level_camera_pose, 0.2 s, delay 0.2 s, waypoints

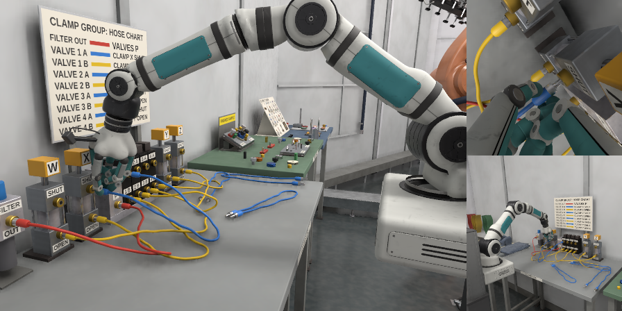R -304 257 810, -28 96 10, 33 0 95, 9, tips 0 -17 151, -20 6 93, 7 7 147, -6 9 147, 12 4 124. Base. Camera 393, 0 22 98, 100 -1 0
R424564453472596510533500595009t500500500i500500500m500500500r500500500l500500500 B500500500

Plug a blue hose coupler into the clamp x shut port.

R423564453472596510532500595000t500505498i500500501m499500499r505493496
